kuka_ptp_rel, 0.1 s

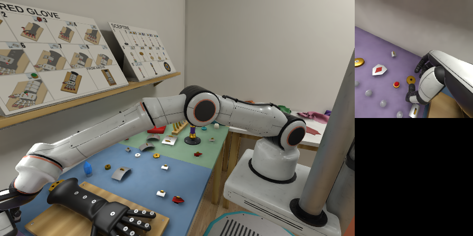R joints -53 64 47 -18 31 39, 586 743 797, -13 35 -93, 94 35 0, 27, tips 23 33 155, 23 100 156, 9 62 106, -14 57 94, -30 56 85. Torso joints 430. Base. Camera 39 668 1281, 55 -75 -37, -81 -59 0

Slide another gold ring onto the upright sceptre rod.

PTP_REL {A1 -0.09, A2 0.42, A3 -0.44, A4 -0.13, A5 0.04, A6 0.16}
GRIP(26.8)
